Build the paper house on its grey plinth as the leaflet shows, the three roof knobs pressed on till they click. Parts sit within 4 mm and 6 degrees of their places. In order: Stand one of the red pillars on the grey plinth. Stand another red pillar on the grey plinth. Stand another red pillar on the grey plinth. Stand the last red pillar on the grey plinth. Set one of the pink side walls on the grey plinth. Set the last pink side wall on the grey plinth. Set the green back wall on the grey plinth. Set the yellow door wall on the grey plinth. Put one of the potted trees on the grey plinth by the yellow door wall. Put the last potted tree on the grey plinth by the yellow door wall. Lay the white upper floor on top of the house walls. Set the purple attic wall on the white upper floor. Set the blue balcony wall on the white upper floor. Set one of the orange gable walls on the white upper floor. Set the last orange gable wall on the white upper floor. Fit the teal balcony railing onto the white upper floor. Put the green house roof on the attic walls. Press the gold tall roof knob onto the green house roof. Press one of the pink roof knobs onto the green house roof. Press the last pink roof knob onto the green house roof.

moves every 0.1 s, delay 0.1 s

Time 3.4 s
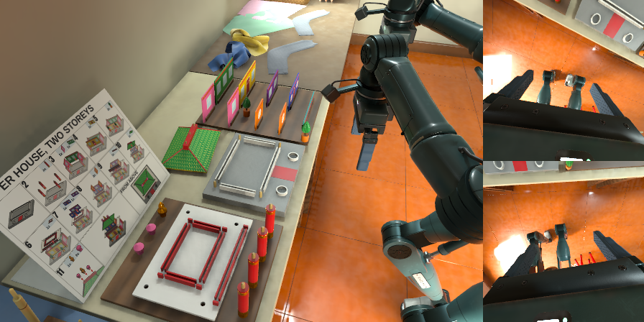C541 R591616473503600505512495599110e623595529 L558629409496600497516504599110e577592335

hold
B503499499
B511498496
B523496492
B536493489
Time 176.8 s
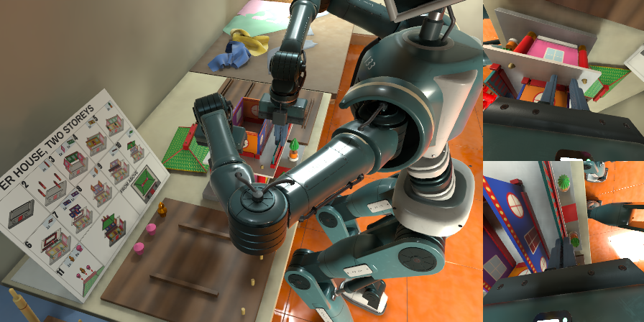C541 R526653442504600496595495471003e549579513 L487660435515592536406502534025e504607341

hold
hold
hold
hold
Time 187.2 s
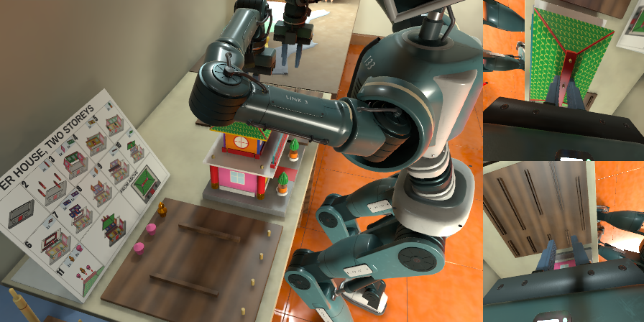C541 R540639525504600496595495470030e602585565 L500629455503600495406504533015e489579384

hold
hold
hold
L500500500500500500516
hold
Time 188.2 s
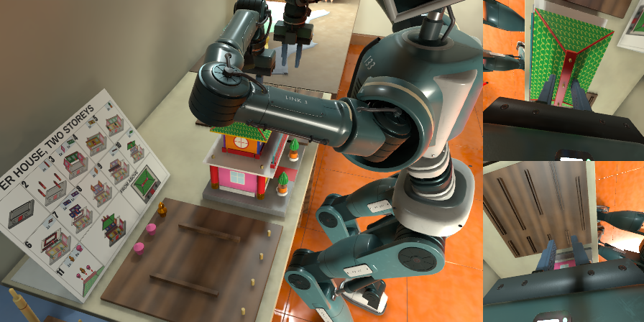C541 R540639525504600496595495470030e602585565 L500630456503600495406504533031e489580384

L499489500
L498479499
L497470497e506486498
L490471493500500500515
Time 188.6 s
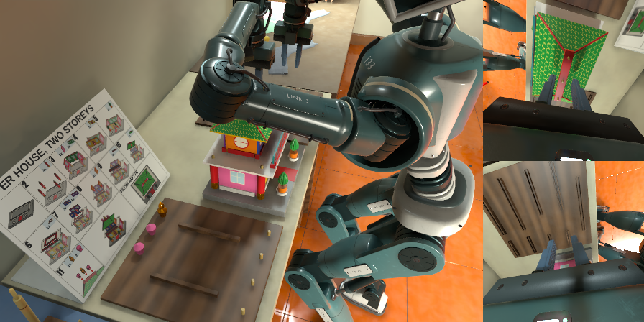C541 R540639525504600496595495470030e602585565 L500623455503600495406504533031e490578384

L480482485
R500500500 L470500476
L464516470
L462527469500500500500
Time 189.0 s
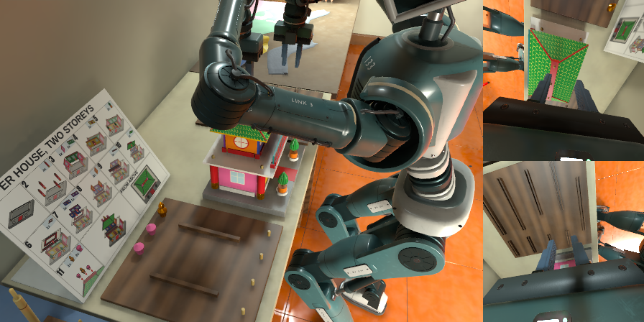C541 R540639525504600496595495470030e602585565 L490619448503600495406504533046e491577378

L461532471
L462533473e503519475
L464532473e504517478
L464531473e505516479
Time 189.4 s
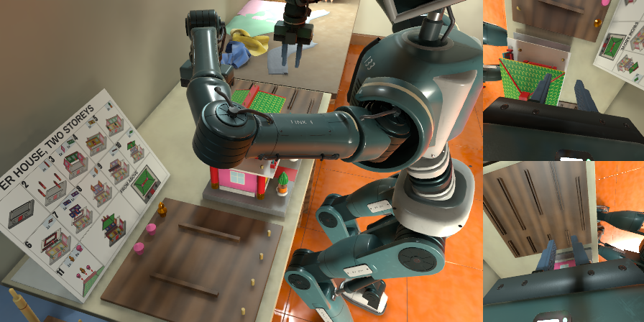C541 R540639525504600496595495470030e602585565 L474632436503600495406505534046e492586366

L464531472
L464530471
L463530471
L463532471
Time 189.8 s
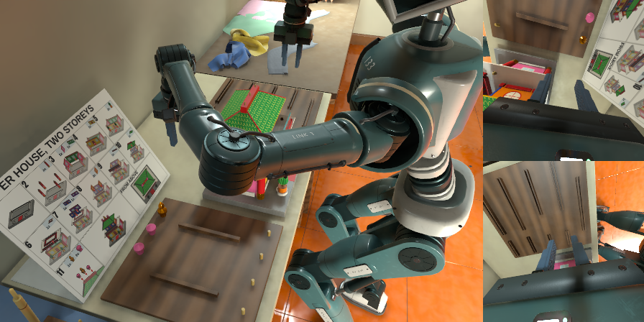C541 R540639525504600496595495470030e602585565 L459645424503600495406505534046e494593358

L464535472
L470538475
L479541480
L488538487
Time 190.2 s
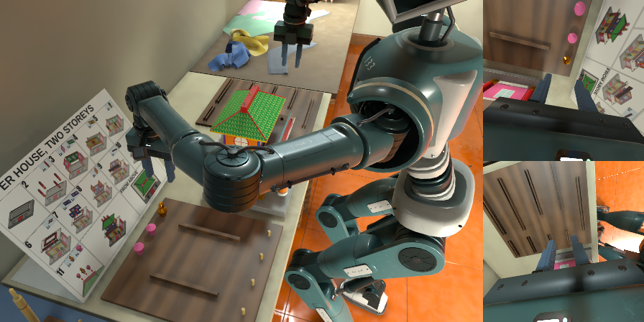C541 R540639525504600496595495470030e602585565 L445660413503600495406505534046e494599355

L494529495e500506500
L498519500e499501502
L501510502e500501500
L502505502
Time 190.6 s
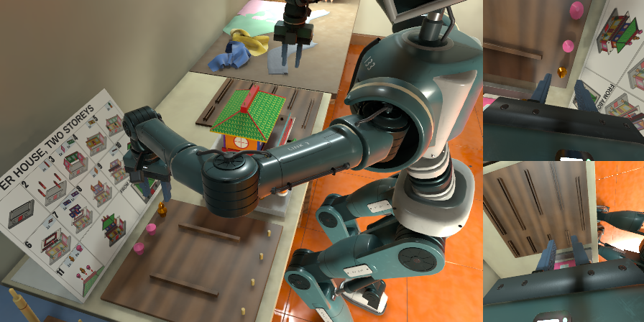C541 R540639525504600496595495470030e602585565 L443671410503600495406504534046e494603355

L501503501
L501502501
L500501501
hold
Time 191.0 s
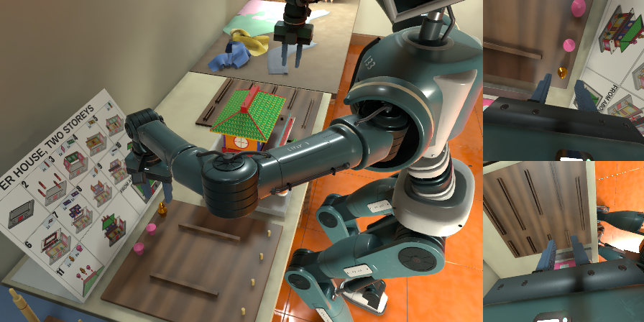C541 R540639525504600496595495470030e602585565 L443673411503600495406504533046e494603356

hold
hold
L501507500500500500493
L502515500
L502524500
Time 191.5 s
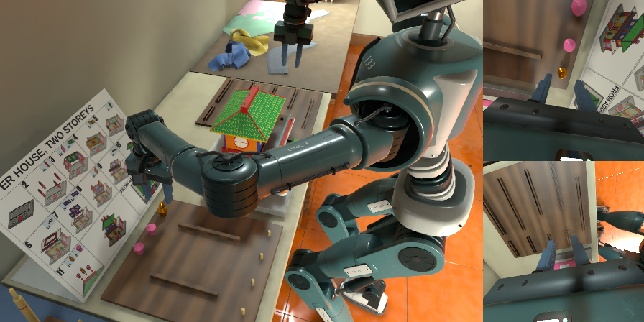C541 R540639525504600496595495470030e602585565 L444675411503600495406504533040e494604356

L501528501
L501526500
L500519500
L500509500
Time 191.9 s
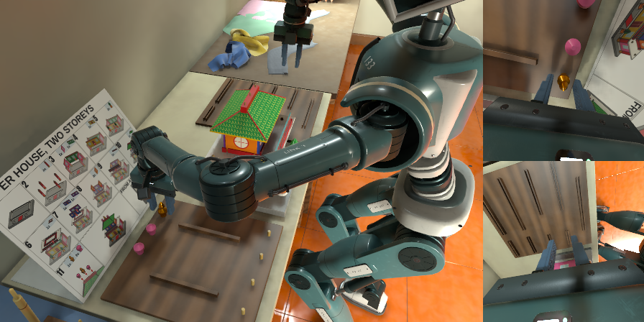C541 R540639525504600496595495470030e602585565 L444685411503600495406504533039e493607357

L500503500
L500500500
L500500500500500500461
hold
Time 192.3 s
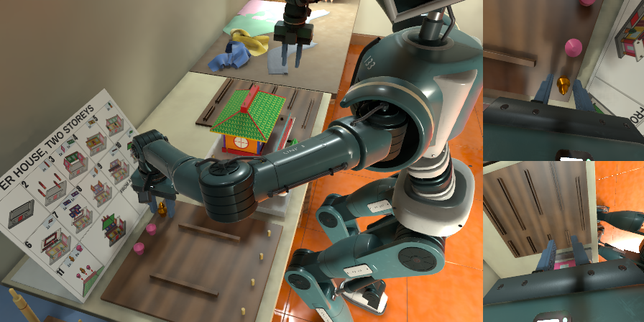C541 R540639525504600496595495470030e602585565 L444687411503600495406504533038e493608357

hold
hold
hold
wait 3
L500493500
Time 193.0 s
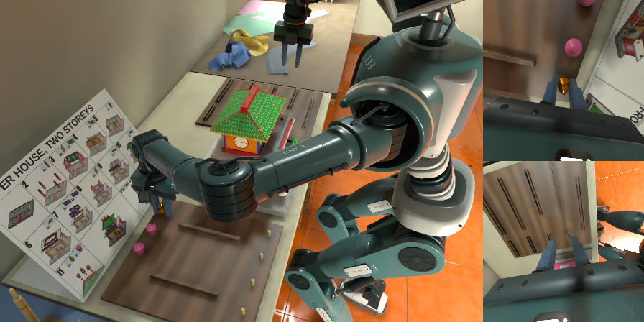C541 R540639525504600496595495470030e602585565 L444687411503600495406504533022e493608357

L501484501
L503469502
L506457504
L511448509
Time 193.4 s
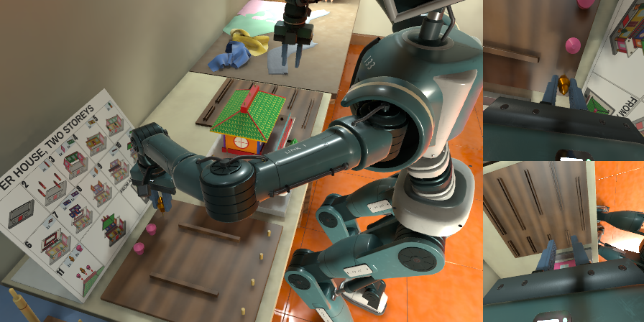C541 R540639525504600496595495470030e602585565 L445680412503600495406504534022e494606356

L516447513500500500500e502482498
L522449518e501480501
L527452522
L530456525
